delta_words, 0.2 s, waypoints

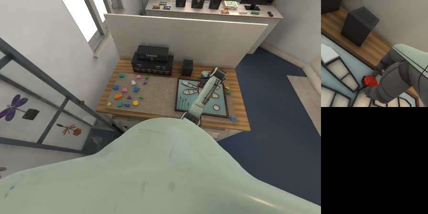R 344 705 594, 0 100 0, 15 0 99, 16, tips 20 31 149, 21 79 150, 8 53 81, -14 48 72. Camera 746, 0 88 47, 100 0 0

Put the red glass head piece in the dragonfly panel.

R left 1 up 13 open 1t500500500i500500500m500500501r500500500
